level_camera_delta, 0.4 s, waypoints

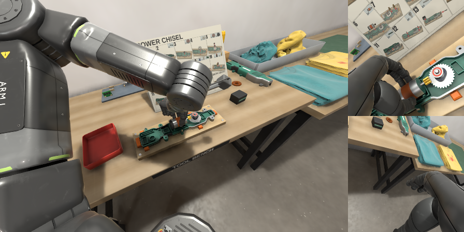R 410 176 -34, 0 100 0, 23 0 97, 96, tips 15 -12 123, 21 106 124, 4 106 125, -13 107 122, -28 104 102. L -12 317 293, -2 100 -1, 38 0 -92, 26, tips 15 -27 124, 24 -68 125, 6 -68 125, -10 -43 56, -22 -42 51. Base. Head 29 35. Camera 379, -7 71 70, 100 10 0

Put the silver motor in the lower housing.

R500500500t500500500 L499504500500500500485t502471489i498516495m500514495r500500500l500500500 B500500500
